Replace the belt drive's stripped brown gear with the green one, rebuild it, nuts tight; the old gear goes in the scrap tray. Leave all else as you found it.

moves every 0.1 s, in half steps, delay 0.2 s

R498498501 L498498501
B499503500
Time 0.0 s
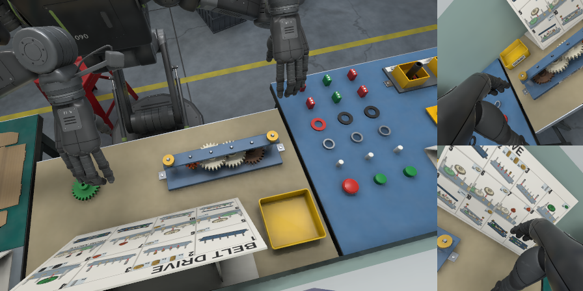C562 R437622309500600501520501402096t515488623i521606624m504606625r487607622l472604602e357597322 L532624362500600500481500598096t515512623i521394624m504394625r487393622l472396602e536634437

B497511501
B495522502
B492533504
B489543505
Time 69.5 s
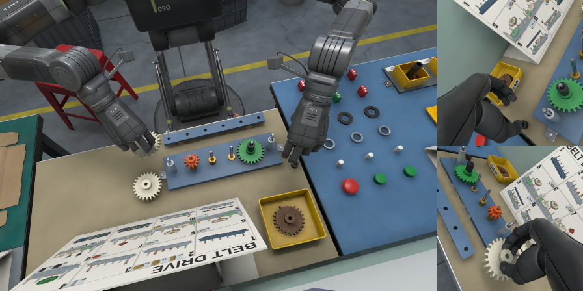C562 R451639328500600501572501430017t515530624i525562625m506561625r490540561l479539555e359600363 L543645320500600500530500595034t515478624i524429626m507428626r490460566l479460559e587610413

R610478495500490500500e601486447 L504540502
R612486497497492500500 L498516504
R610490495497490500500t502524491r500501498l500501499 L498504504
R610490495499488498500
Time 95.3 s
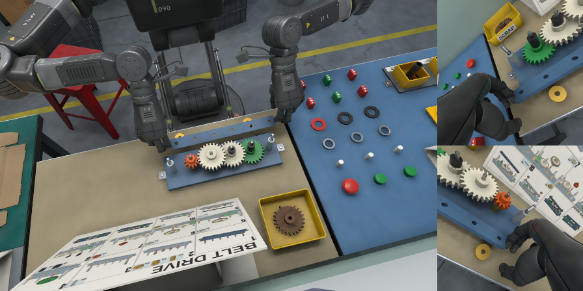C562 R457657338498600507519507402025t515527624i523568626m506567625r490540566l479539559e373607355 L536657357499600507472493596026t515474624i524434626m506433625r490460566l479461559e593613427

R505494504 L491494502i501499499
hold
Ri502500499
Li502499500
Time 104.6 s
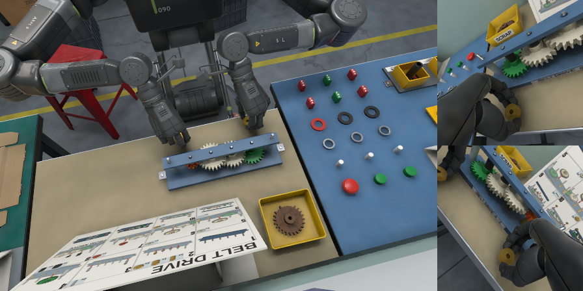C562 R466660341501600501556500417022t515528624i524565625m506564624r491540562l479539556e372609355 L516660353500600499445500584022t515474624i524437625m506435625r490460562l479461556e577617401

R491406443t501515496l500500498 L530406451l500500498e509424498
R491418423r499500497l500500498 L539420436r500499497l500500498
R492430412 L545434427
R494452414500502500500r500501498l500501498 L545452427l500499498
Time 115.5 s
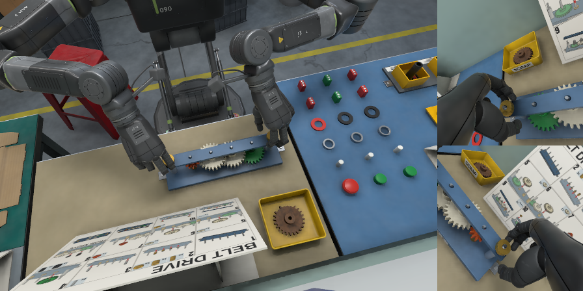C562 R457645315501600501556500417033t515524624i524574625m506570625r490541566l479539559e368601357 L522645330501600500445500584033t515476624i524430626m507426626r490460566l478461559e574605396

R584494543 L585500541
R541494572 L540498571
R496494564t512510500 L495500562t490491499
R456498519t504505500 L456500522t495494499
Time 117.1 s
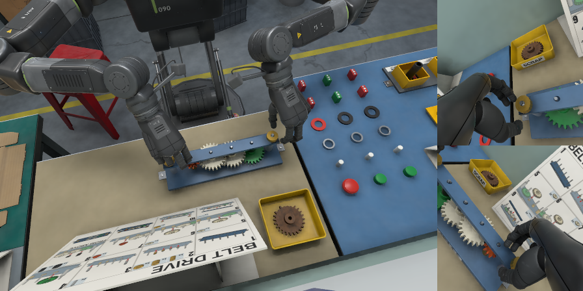C562 R469645321500600500556500417032t516523624i524570625m506570625r490541566l479539559e375600354 L534646337500600499445500584031t515475624i524430625m507429625r490460566l478461560e582604405

R434506468 L422494462
R469504466m499491498 L446494456i508504500
R505504474i498491499 L491500469i505508499m501505499
R540496502m500499500 L537498502m500505499
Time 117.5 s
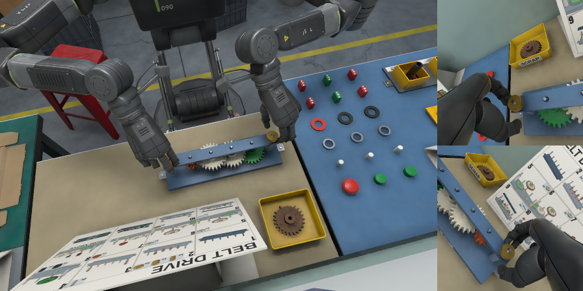C562 R460645316500600500557500417037t516523624i525578626m506572625r490541566l479539559e368601358 L525645331501600500443501582037t515476624i522426626m505423627r490460566l478461560e574604396

R548490523i500499500 L548496523i499500500m500501500
R530492519m500502500 L529496521i499499500
Rm500501500
hold
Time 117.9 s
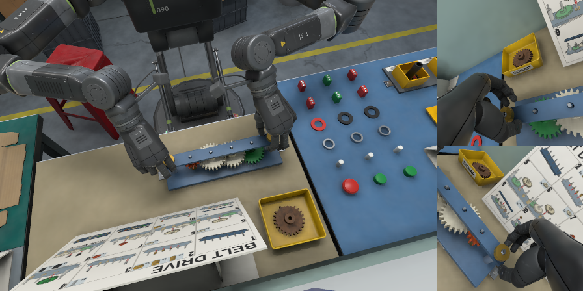C562 R464645316500600501556500417031t516523624i524569625m506569625r490541566l479539559e373601355 L529645330500600500445500584031t515476624i524430625m506430625r490460566l478461560e578605401

hold
L498498501
hold
R501496504 L502498503
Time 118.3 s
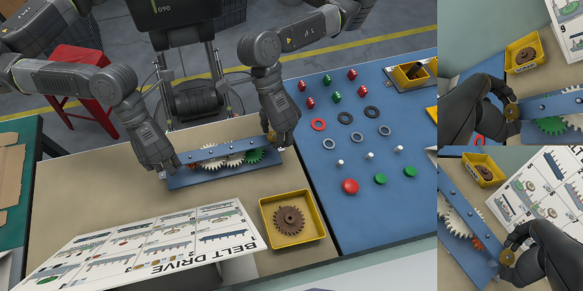C562 R464645316500600501556501417032t516523624i524570625m506570625r490541566l479539559e373601355 L529645331500600500445500584032t515476624i524430625m506430625r490460566l478461560e578605401

L502498503
L502498503
R501498502
hold
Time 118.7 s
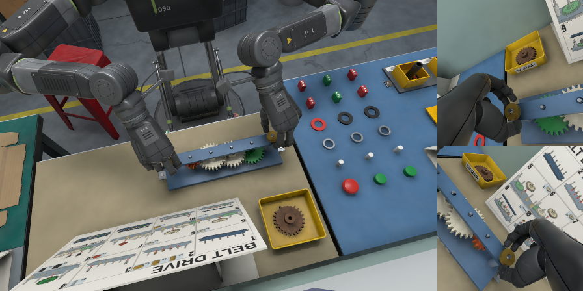C562 R465645316500600501556500417032t516523624i524570625m506570625r490541566l479539559e373601354 L530645331500600500445500584032t515476624i524430625m506430625r490460566l478461560e579605401

hold
R498498501t499501500i500499500m500499500 Lt500499500i500501500m500502500
R496498501t499505500i500495500m500496500 Lt500496500i500505500m500505500
L497498502m500505500
R497498500t500505500i500495500m500496500 Lt500499500i500505500m500500499
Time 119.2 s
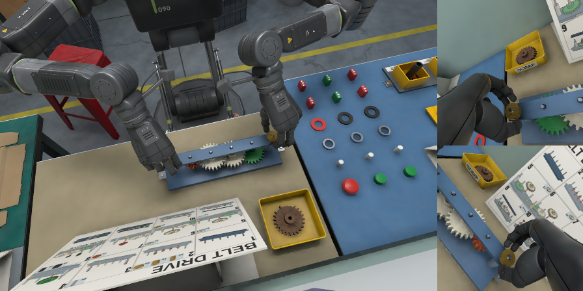C562 R465645316500600501556500417031t515524624i524569625m506570625r490541566l479539559e373601354 L530645331500600500445500584031t515476624i524430625m506431625r490460566l478461560e579605401

Rt500499500i500498500m500496500 Lm500502499
Ri500501500m500496500 L500498503t501493499i499503499m500506498r500500499l501499499
Rt500506499i500498500m500499500 Lt502486497i499506498m500509498r500500497l501499497
R500498503500508500500t500514497i499495499m500498499r500500497l500500498e503492498 L500498503500506500500m500509497
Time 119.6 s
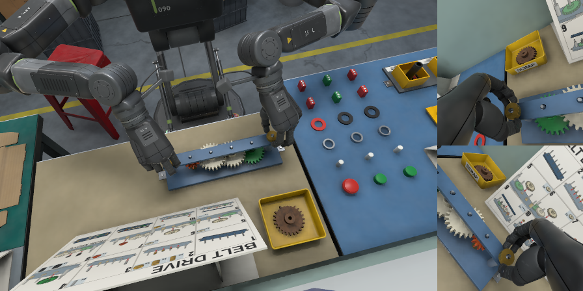C562 R464645316500600501556500417025t515525625i524565626m506565625r490541566l479539559e373601355 L530645331500600500445500584028t515475624i524434626m506431626r490460566l478461559e579605401

R500498503500544500500l501500497 L498498504500542500500t501486496i499506498m499510497r500500497l501500497e525496529
R500498500500582500500t501515496i499493498m500496498r500500497 L498498504501582502500r500500497l501500498
R502498499500604500500m500494498r500500497l501501497 L501498504500604500500t501488497m499509497l500500498
R500498500498606501500t505516495i499492497m500493497r500500497 L502498503498606501500t500488497i499507498m500508497r500500497l500500498e538494559
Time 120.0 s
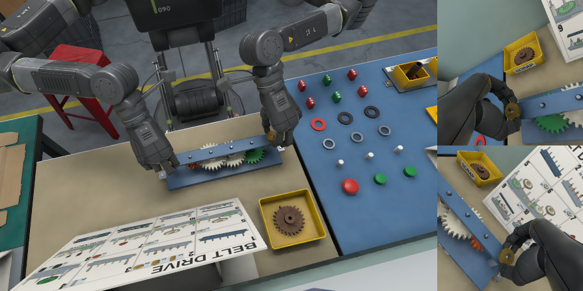C562 R464645316501600501540501408023t513528624i524565626m506565625r490541564l479539557e378599353 L529645331501600500461500592024t515472624i524435625m506432626r490460562l479461556e583604406

R497496500498580501500t507518495m500492497r500500497l500500498 L501496502498582501500t496487496i499510498m501508497l500500498
R497496500498544501500t510519495i498492498r500500497l500500498 L497496502498544501500t493486496i499512497r500499497l500499498
Rt511519495i498493498l500500498 Lt491486495i499514496m500505498l500499498
Rt512519495r500501497l500501498 Lt489485495i500513496r500499498
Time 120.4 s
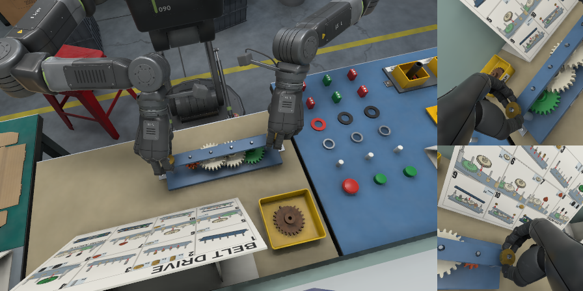C562 R465645315501600500480500402022t509528624i525563625m507566625r490541560l479540554e390598349 L530645331500600500521500598023t522471624i523431626m506436625r490460559l479460554e588604414

hold
Rt513519495l500501499 L498498501500500500500t489485495r500499499l500499499
hold
Rt513520494i498492497r499501499l500501499 Lt488485495i500514496r500499499
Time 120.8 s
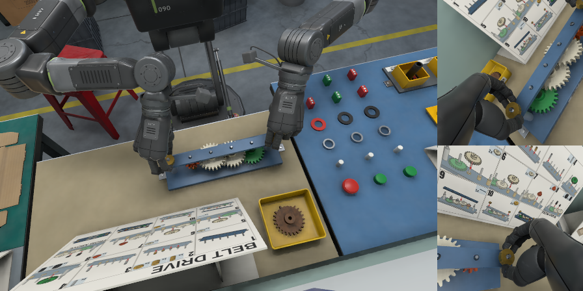C562 R465645315501600500477500403022t510528624i524564625m507565625r490541557l479540552e391598349 L530645331500600499522501598023t521471624i522431626m506435625r490459557l478459552e588604414

hold
Rt510516496i498493498m499494498r500501499 Lt493489497i500511498m501503499r500499499
Rt504506499i499497499m500498499 Lt497495499i500504499m500501500r499500500
R502496499t500499500i500501500m500501500r501499501l500499501 L498496501501506502500t501500500i500499500m500499500r500500501
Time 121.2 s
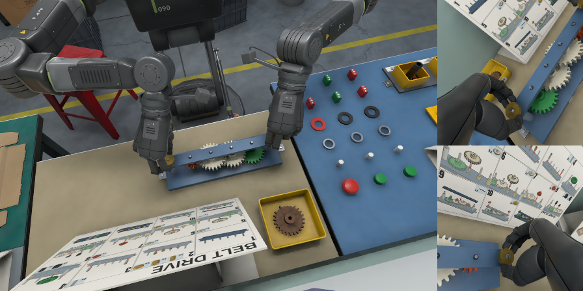C562 R464645316501600500477500403022t511528624i524564625m507564625r490542556l478542551e391598349 L530645331501600499521501598024t520472624i522431626m506435625r490458556l478458551e588604414

Rt500499500i500501500m501502500r500499501 Lt500501500i500498500
Rt501499500i500502500m500502500 Lt500502500i500498500m500498500
R501496502t501499500i500503500m500503500 L500498503t499502500i500497500m500498500
R498494501t502496500i500506500m500505500r500500501 L500494503t499505500i500495500m500494500r500501501l500500501
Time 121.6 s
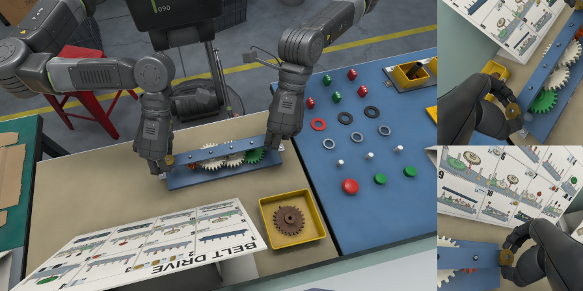C562 R464645315501600500477500403025t510525624i524565625m507565625r491541557l478541552e391598349 L530645331500600500523500597026t521473624i522430626m506434625r490458557l478458551e588604414

R498478501t504490499i500511500m500510500r500499504l500500503 L498478504t497511500i501491500m500488500r500502503l500501504
R497456502t504485499i500515500m500515500l501499503 L498454504t496516500i501487499m500484500r500501506l500501503
R492430509t503484500i500517500m500517500 L502428509t496517500i501486499m500483500l501502505
R487416515500498500500i499513500m500513500r500500502l501498503 L505414516500498500500t497512500r500500504l500500503
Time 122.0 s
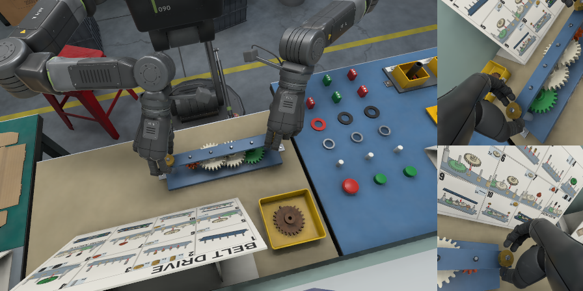C562 R465643315501600500477500403040t513518624i524574625m507573625r490541560l478540554e391596349 L530643331500600500524500597043t519481624i523422626m506425625r490460559l478459553e588602414

R479428519500486500500r500500502 L509424521500486500500l500500503
R476452518500472500500r500500502l500499503 L510448525500474500500r500500502l500500502
R473468521501466502500t500499500r500500502 L512466529500466500500r500500502l501501502
R468468525500464500500r500500502 L513468533500464500500e505476514
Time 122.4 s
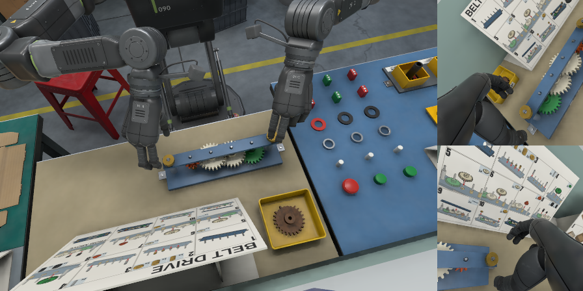C562 R462629318501600500483500401069t515505624i524589625m507589625r490540563l479538557e386590351 L531629334500600500518501598070t516495624i523411625m506411625r490460564l478460557e589597416

R467468529500464500500r500500502l500501501 L517468538500464500500
R465470530500464500500r500500502 L518470542502466499500
R470474523500472500500l500501501 L514476537502472499500
R475480517502478499500 L511482527502478499500
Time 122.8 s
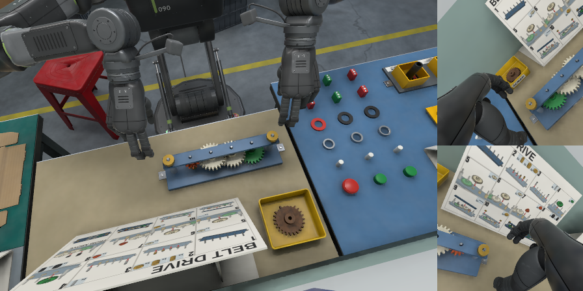C562 R456623322501600500508500400070t515504624i523589625m507589625r490540565l478539559e374589355 L534623341499600499493501600070t515496624i523411625m506411625r490460566l479461559e590593419

R486488511 L504490515500488500500
hold
hold
R500498500500500500500
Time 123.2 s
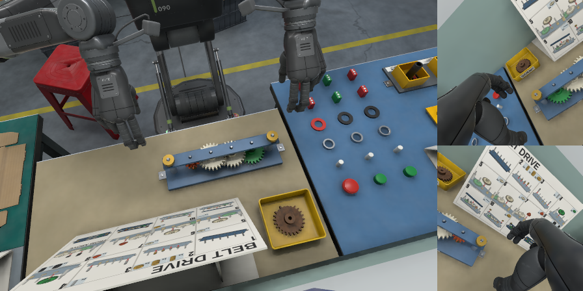C562 R452620326501600501521501402070t515504624i523589625m507589625r490540566l478539559e369589358 L536620345500600499480501598070t515496624i523411625m506411625r490460566l479461559e591592420

hold
hold
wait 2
R498500501 L498498501
R496500501 L496498501
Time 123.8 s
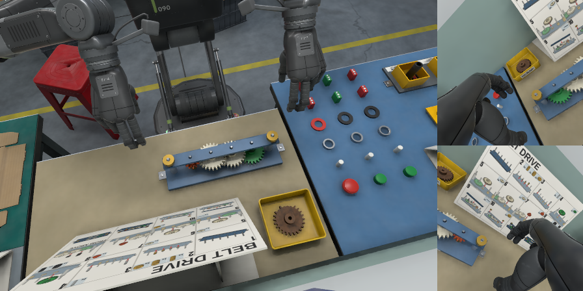C562 R452620325501600501521501402070t515504624i523589625m507589625r490540566l478539559e369589358 L536620345500600499481501598070t515496624i523411625m506411625r490460566l479461559e591591420

hold
L498498501
hold
hold
